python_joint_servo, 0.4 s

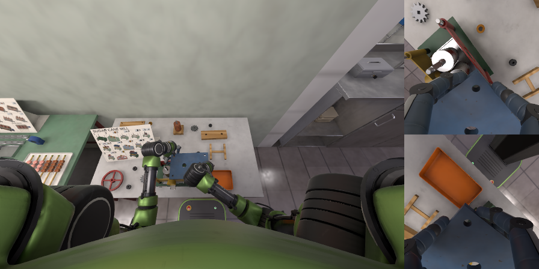R joints -58 -12 115 -41 -107 -91, 291 -19 288, -1 -1 -100, -74 67 0, 52, tips 0 -42 145, 12 15 146, -12 37 146. L joints 1 -16 119 27 -73 136, 406 177 290, -1 0 -100, 74 -67 -1, 50, tips 0 39 145, 12 -16 146, -12 -40 147. Torso joints 845. Base. Head 0 60. Camera 100 -1 1094, 50 0 -87, 0 -100 0
right.servo_j([-1.008, -0.217, 2.014, -0.721, -1.865, -1.596])
right.gripper.move(0.052)
right.move_thumb(0.000, -0.042, 0.145)
right.move_index(0.012, 0.015, 0.146)
right.move_middle(-0.012, 0.037, 0.146)
left.servo_j([0.014, -0.288, 2.078, 0.472, -1.276, 2.375])
left.gripper.move(0.050)
left.move_thumb(0.000, 0.039, 0.145)
left.move_index(0.012, -0.016, 0.146)
left.move_middle(-0.012, -0.040, 0.147)
torso.move(0.845)
base.move(0.000, 0.000, 0.000)
head.move(-0.001, 1.046)

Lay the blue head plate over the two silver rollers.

right.servo_j([-1.003, -0.220, 2.025, -0.720, -1.855, -1.599])
right.gripper.move(0.037)
right.move_thumb(0.000, -0.027, 0.143)
right.move_index(0.012, 0.008, 0.144)
right.move_middle(-0.012, 0.025, 0.145)
left.servo_j([-0.006, -0.291, 2.086, 0.468, -1.276, 2.395])
left.gripper.move(0.035)
left.move_thumb(0.000, 0.027, 0.143)
left.move_index(0.012, -0.003, 0.141)
left.move_middle(-0.012, -0.028, 0.145)
base.move(0.000, 0.094, 0.006)
head.move(0.000, 1.046)
